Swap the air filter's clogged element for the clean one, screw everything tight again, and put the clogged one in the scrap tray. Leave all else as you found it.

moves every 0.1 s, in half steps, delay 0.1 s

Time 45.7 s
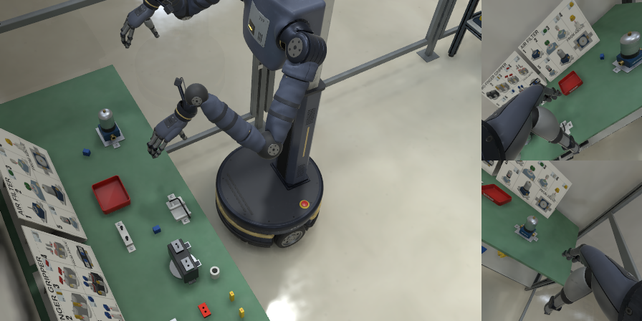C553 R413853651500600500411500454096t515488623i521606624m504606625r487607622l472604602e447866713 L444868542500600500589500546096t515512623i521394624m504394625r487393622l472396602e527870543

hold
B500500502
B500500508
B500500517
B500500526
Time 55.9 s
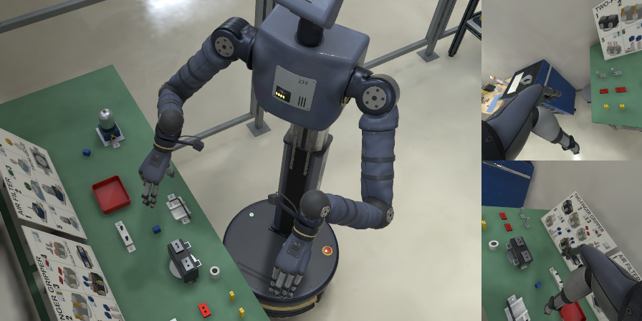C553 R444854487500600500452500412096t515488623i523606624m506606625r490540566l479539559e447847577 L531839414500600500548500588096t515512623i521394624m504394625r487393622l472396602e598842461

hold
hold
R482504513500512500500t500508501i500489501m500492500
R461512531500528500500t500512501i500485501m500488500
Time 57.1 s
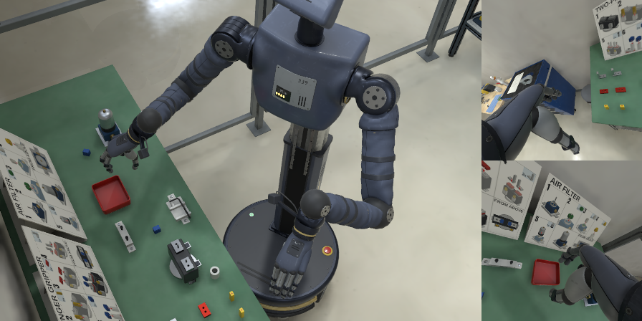C553 R408865517501600499400501501061t515511625i523585625m506588625r490540565l479539559e456851587 L531839414500600500548500588096t515512623i521394624m504394625r487393622l472396602e598842461

R444522579501590502500
R453514572501584502500t500499500e529524436
R462512572500584500500e560538383
R467514575502592499500e559524357
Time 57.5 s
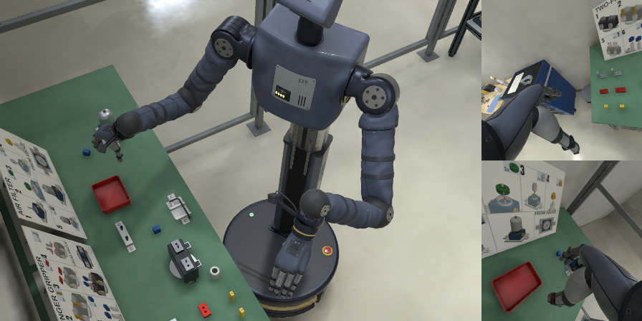C553 R396869535499600499422500563070t515504625i523589625m506589625r490540566l479539559e460854579 L530839414500600500548500588096t515512623i521394624m504394625r487393622l472396602e598842461

R473514579503596497500e526496362
R475510579503598500500e495474378
R477508580503598500500e470458394
R480506578502598499500e449444412
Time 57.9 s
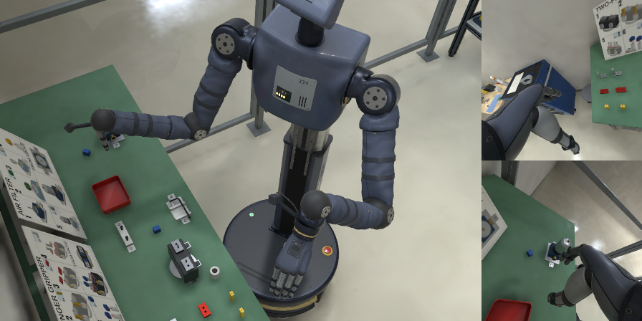C553 R390871552499600499485501599069t515504625i523589625m506589625r490540566l479539559e467855550 L531839414500600500548500588096t515512623i521394624m504394625r487393622l472396602e598842461

R483504575502598499500e430432431
R484502574503598500500e418416444
R486502573502598499500e405402460
R489500573502598499500e396392486
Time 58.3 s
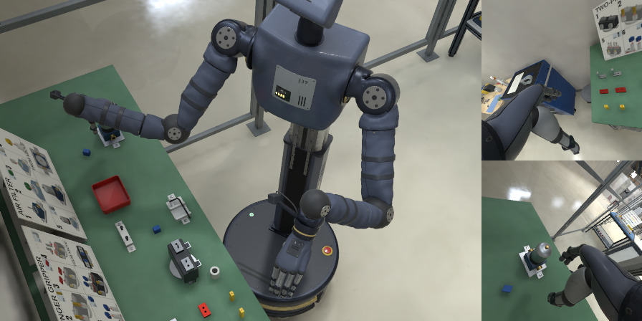C553 R385872572500600499564501577069t515504625i523589625m506589625r490540566l479539559e447835533 L531839414500600500548500588096t515512623i521394624m504394625r487393622l472396602e598842461

R487502571502596499500e392386519
R486504567500596500500e397388552
R490506553500590500500e417404569
R497510534500578500500e439424568
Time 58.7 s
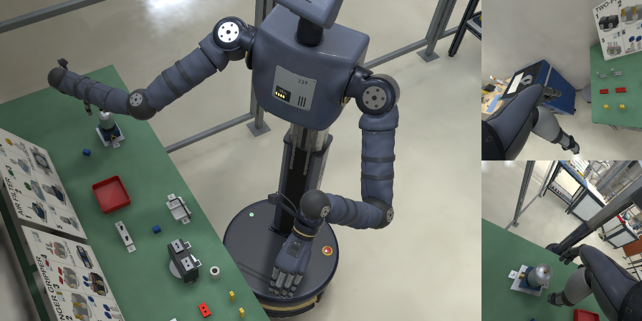C553 R383873585500600500597500523069t515504625i523589625m506589625r490540566l479539559e429816538 L530839414500600500548500588096t515512623i521394624m504394625r487393622l472396602e598842461

R500510516500562500500e462446554
R501508504500544500500e479470537
R500504500500526500500e491486521
R500502500
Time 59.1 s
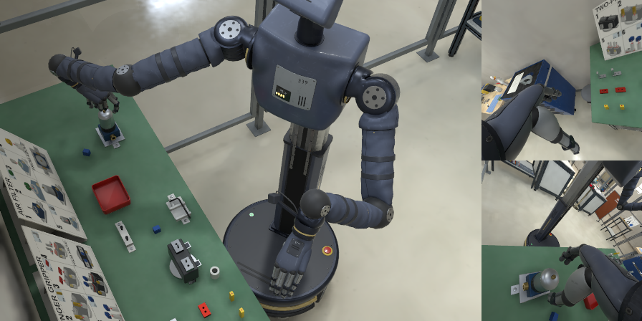C553 R383876588500600499598500482069t515504625i523589625m506589625r490540566l479539559e420804550 L531839414500600500548500588096t515512623i521394624m504394625r487393622l472396602e598842461

hold
hold
hold
hold
R500516500t500503500i500496500m500496500
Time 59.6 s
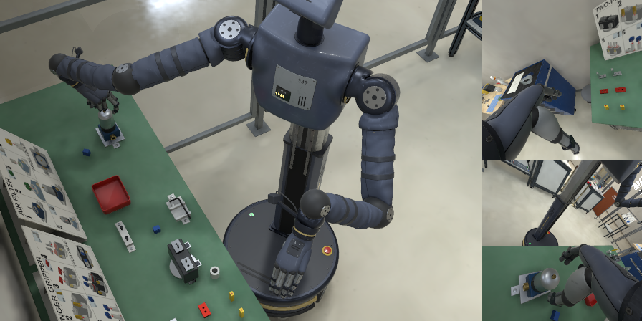C553 R383876588500600499598500480069t515504625i523589625m506589625r490540566l479539559e419804551 L531839414500600500548500588096t515512623i521394624m504394625r487393622l472396602e598842461

R500532500t500505500i500497500m500497500
R500544503t501520499i500490500m500490499r500500498l500500498
R500548503t500504500i500497500m500497500r499500500l501500500
R500540503t500496500i500501500m500501500l500500501
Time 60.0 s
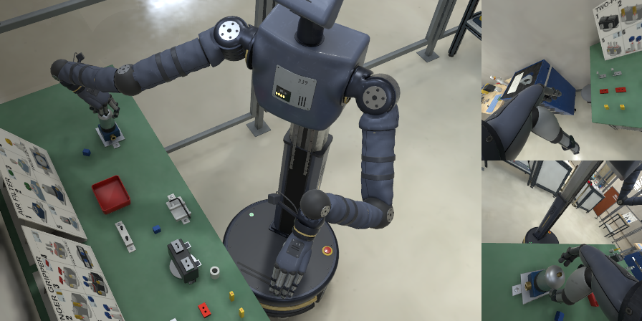C553 R383883588500600500598499480051t515516624i523582625m506582625r490540565l479539558e420807554 L531839414500600500548500588096t515512623i521394624m504394625r487393622l472396602e598842461

R501528502t500492500r500500501
R503514500
Rt500499500
hold
